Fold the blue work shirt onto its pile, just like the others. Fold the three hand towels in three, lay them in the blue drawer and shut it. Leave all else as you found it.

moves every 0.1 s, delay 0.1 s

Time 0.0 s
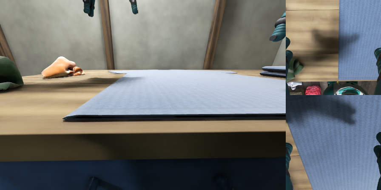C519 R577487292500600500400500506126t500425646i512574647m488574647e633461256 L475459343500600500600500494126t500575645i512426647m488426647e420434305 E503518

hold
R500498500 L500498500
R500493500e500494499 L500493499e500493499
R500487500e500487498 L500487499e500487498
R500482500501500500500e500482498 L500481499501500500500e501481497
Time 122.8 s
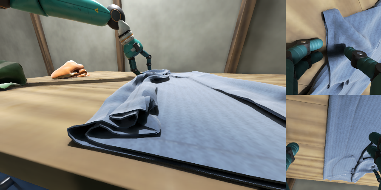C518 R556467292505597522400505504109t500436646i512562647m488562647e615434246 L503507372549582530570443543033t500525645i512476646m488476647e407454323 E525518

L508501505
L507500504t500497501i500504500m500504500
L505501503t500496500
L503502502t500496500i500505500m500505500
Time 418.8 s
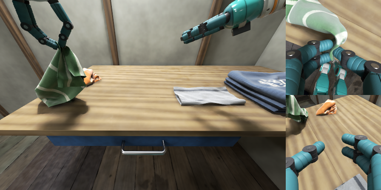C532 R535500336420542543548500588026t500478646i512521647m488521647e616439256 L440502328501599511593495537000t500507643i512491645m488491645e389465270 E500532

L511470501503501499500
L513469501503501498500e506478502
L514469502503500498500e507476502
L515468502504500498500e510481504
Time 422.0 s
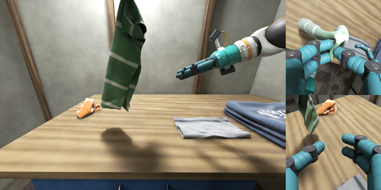C514 R535508335420542543547500588026t500478646i512521647m488521647e616446255 L488447332513593535591476533000t500508643i512492645m488491645e428431274 E500514

hold
hold
hold
hold
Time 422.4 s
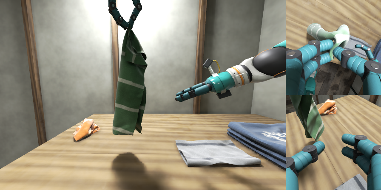C506 R535511336420542543547500588026t500478646i512521647m488521647e616449255 L488450332512593535591476533000t500508643i512492645m488491645e428435275 E500506

hold
hold
hold
hold
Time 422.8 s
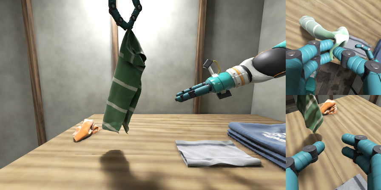C506 R535511336420542543547500588026t500478646i512521647m488521647e616449255 L488451332512593535591476533000t500508643i512492645m488491645e428435275 E500506

hold
hold
hold
hold
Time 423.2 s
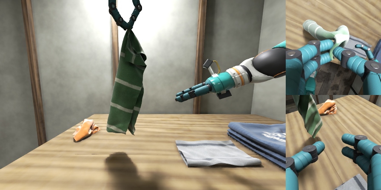C506 R535511336420542543547500588026t500478646i512521647m488521647e616449255 L488451332512593535591476533000t500508643i512492645m488491645e428435275 E500506

hold
hold
hold
hold
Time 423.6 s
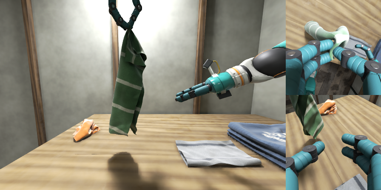C506 R535511336420542543547500588026t500478646i512521647m488521647e616449255 L488451332512593535591476533000t500508643i512492645m488491645e428435275 E500506

hold
hold
hold
hold
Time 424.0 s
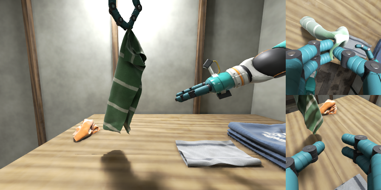C506 R535511336420542543547500588026t500478646i512521647m488521647e616449255 L488451332512593535591476533000t500508643i512492645m488491645e428435275 E500506

hold
hold
hold
hold
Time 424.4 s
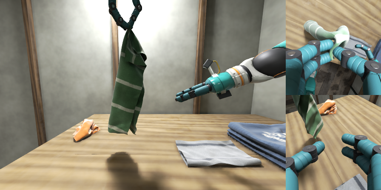C506 R535511336420542543547500588026t500478646i512521647m488521647e616449255 L488451332512593535591476533000t500508643i512492645m488491645e428435275 E500506

hold
hold
hold
hold
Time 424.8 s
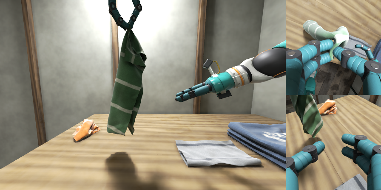C506 R535511336420542543547500588026t500478646i512521647m488521647e616449255 L488451332512593535591476533000t500508643i512492645m488491645e428435275 E500506

hold
hold
hold
hold
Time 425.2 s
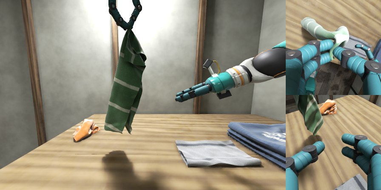C506 R535511336420542543547500588026t500478646i512521647m488521647e616449255 L488451332512593535591476533000t500508643i512492645m488491645e428435275 E500506

hold
hold
hold
hold
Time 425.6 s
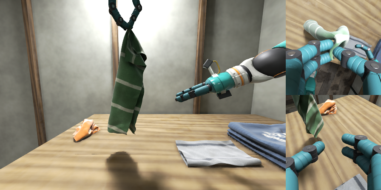C506 R535511336420542543547500588026t500478646i512521647m488521647e616449255 L488451332512593535591476533000t500508643i512492645m488491645e428435275 E500506

hold
hold
hold
hold
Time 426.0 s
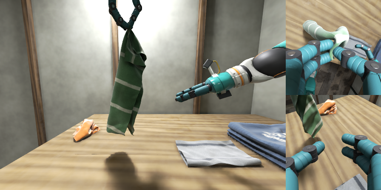C506 R535511336420542543547500588026t500478646i512521647m488521647e616449255 L488451332512593535591476533000t500508643i512492645m488491645e428435275 E500506

hold
hold
hold
hold
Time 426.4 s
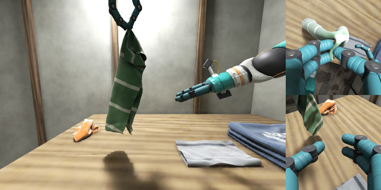C506 R535511336420542543547500588026t500478646i512521647m488521647e616449255 L488451332512593535591476533000t500508643i512492645m488491645e428435275 E500506

hold
R500499499 L500499500500498499500
R499498499 L500499500499495498500
R499497498501500501500 L500500500499492497500
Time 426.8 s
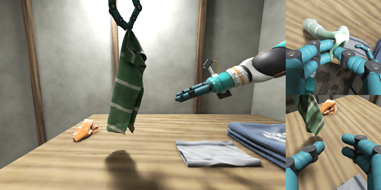C506 R535511336420542543547500588026t500478646i512521647m488521647e616449255 L488450332513593535591475534000t500508643i512492645m488491645e428435275 E500506

R498497498 L500501501498491497500
R498497498500501501500 L500501501498490497500
R497495497501501502500 L500500501498490496500
R498496497 L500500501499490496500
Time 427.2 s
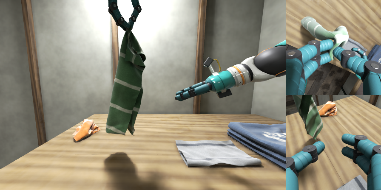C506 R534510335420541544548500588026t500478646i512521647m488521647e616449254 L488451332512593534584472546000t500508643i512492645m488492645e429435275 E500506

R498497497 L500501501498489497500m500510496
R498496497501500501500 L500501501498489497500
R498496497 L500501501498490496500
R498497497500501501500 L500501501499490496500t500488494
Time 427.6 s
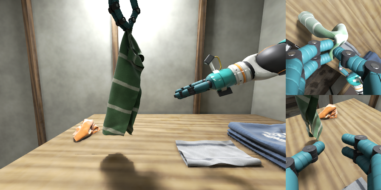C506 R533508333419539545548500587026t500478646i512521647m488521647e618450253 L488451333512593533574469560000t500508643i512492645m488492645e429435275 E500506

R497496497500501502500 L500501501499490497500
R498497497 L500501501498490497500
R498496498501500501500 L500501501498490496500
R498496497501500501500 L500501501498490496500
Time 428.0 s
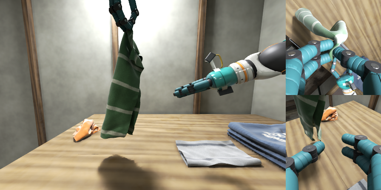C506 R532506332419537546549501587026t500478646i512521647m488521647e619451252 L488451333512594533562467571000t500507643i512492645m488492645e430435275 E500506

R497497497501501501500 L500501501498490497500
R497497497501501501500 L500501500498490497500
R498497497501500501500 L500501501499490497500
R497496497501500501500 L500501501499489496500
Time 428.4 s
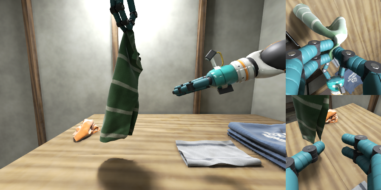C506 R531505331419535547550500587026t500478646i512521647m488521647e620452251 L488452334512594532548466581000t500507643i512492645m488492645e430435275 E500506

R497496497 L500501501498489496500
R498497497500501501500 L500501501498490497500
R497496497501501502500 L500501501498490497500
R497496496 L500501501499490497500
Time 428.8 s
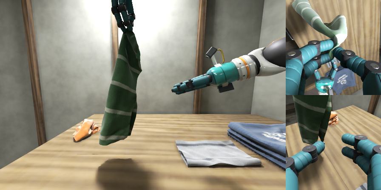C506 R530503330419534548551500586026t500478646i512521647m488521647e621452250 L488452334512594532533466588000t500507643i512492645m488492645e431435275 E500506

R497496497501500501500 L500502501499490497500
R496497497 L499502501498490497500
R497497497500501501500 L500501502498489497500
R497496497500501502500 L500501501498489497500
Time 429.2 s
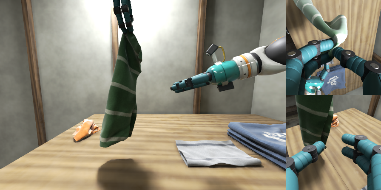C506 R528502328419532548551500586026t500478646i512521647m488521647e622453249 L487453335511594531517467593000t500507643i512492645m488492645e431435275 E500506

R497497496 L500501501499490497500
R497497496501500501500 L500502501499490497500
R497496497 L500503501498490497500
R497497497501501501500 L500503501498490497500
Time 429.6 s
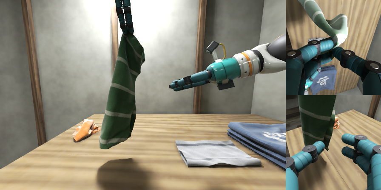C506 R527500327418530549552500586026t500478646i512521647m488521647e623455248 L487454335511595531500469595000t500507643i512492645m488492645e431435275 E500506

R496496496 L500503501498489497500
R496497495501500501500 L500503501498489496500m500510496
R495496496501500502500 L500503501499490496500
R495497496 L500503501499490497500
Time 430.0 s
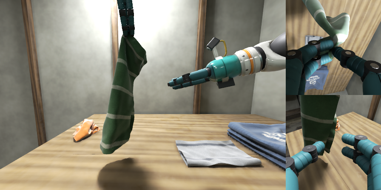C506 R525498325418528550552499585026t500478646i512521647m488521647e624457247 L487455336511595529483473595000t500507643i512492645m488492645e432436276 E500506

R496497495500501501500 L500504501498490497500
R496496495 L500504501498490497500
R495497495501500501500 L500506501498490497500
R493496495 L500509500498490498500
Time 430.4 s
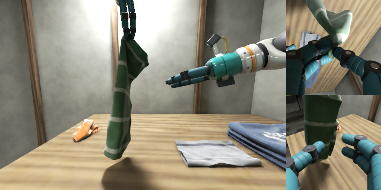C506 R523497323418527551553500585026t500478646i512521647m488521647e625460247 L487457336511595529467476591000t500507643i512492645m488493645e431436276 E500506

R493497495500500500500 L500513501498491498500
R492496494 L500517501498491498500
R491497493 L500520501497491498500
R493498494 L500516501498493498500
